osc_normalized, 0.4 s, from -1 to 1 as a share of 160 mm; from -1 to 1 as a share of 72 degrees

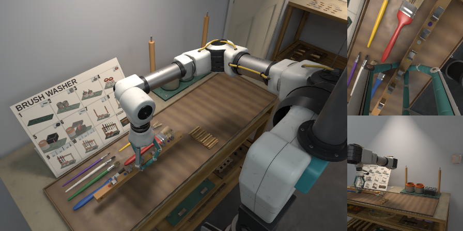R 405 85 63, 0 0 -100, -100 0 0, 16, tips 0 -23 199, 6 8 196, -7 8 196. Base. Camera -30 386 851, 49 -50 -72, -70 -71 2

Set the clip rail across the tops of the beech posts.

[0.007, -0.016, 0.020, 0.000, 0.000, 0.000, 0.98, 0.000, 0.018, -0.013, -0.023, -0.018, -0.013, 0.028, -0.018, -0.013, 0.000, 0.000, 0.000]
